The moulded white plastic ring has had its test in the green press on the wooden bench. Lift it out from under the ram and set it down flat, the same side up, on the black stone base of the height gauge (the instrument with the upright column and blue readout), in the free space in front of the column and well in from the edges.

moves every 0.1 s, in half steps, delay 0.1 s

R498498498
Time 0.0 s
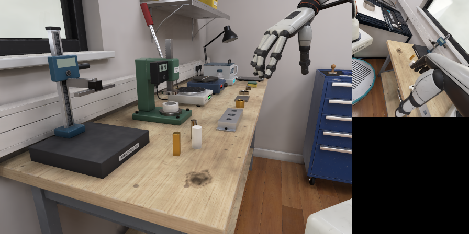C518 R588524434500600500407500462136t521485675i530648677m506649678r482650673l460647646e600446351

Ri499500500m500497500
Ri497500500m500473498r500485502l500497502
Ri494500500m501438479r501441491l502469509
Ri493500499m502425446r502417458l509424494
Rm503448441r503434425l510416453
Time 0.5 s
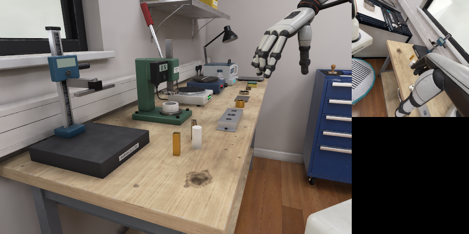C518 R588524435500600500407500462125t521485675i526649677m506613672r482622674l461636651e600446351

Rm502480460r502472437l506450436
Rr501496470l501488454
Rm500499492l500502481
Ri500501500m500500494r500500497l501501493
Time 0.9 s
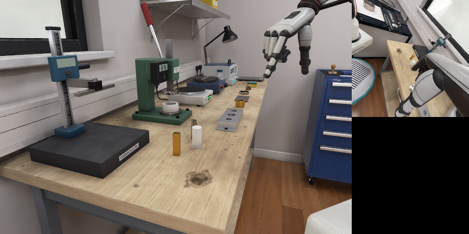C518 R588524435500600500407500462097t521484675i522643678m509562612r485557597l469554592e600446351

R490502504498508502500t500506501i500496500l501501496
R476506515494518506500t500511501i500490500
R463510527488528510500t500514501i500488500
R455514537486538512500t500503501i499500500m500500499
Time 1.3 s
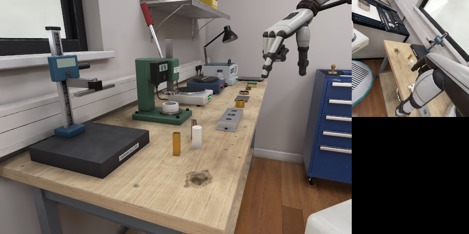C518 R586525436498600497405497468087t522491676i522637678m509562606r485557594l470555585e600446352

R451516543486544514500t500511501i500492501m500500497r500501498l500500498
R445518547484550518500t500503500i500497500m500500499r501500500l501500500
R443518549482552518500t500501499i500498499m500500501r500500501
R443518547484554518500t500497499i500503499
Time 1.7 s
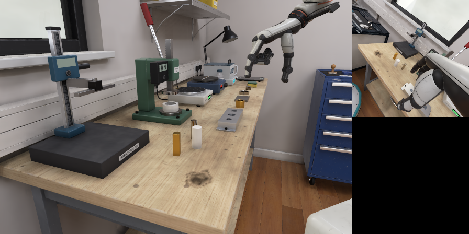C518 R575528445485598486401486501071t522503678i522628679m509562604r486557593l470555584e601449359

R441518548484554518500t500508501i500492501m500500499r500500498l500501498
R441520548484554518500t500502500i499500500m500500501r500501500l500501500
R441522548484556518500t500501500i500502500m500500501r500500501l500500501
R443522545484556518500m500500501
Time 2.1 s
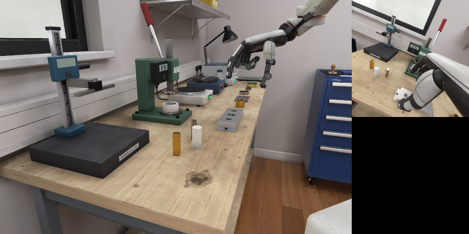C518 R561532456467592480412477542067t522505677i521626679m509562605r486557593l470556584e600451361

R443518545484556518500
R441518545486556518500
R439518544484556516500
R437520544484556516500
